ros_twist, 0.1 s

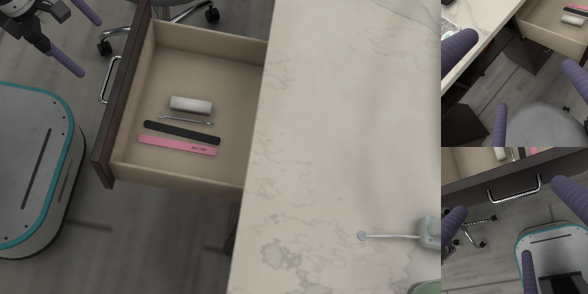R 379 100 202, 48 0 -88, 44 -86 24, 116. L 499 506 303, 68 -51 -52, -66 -74 -13, 116. Camera 682 -344 949, 0 38 -93, 98 18 8

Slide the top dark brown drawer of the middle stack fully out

finished: true
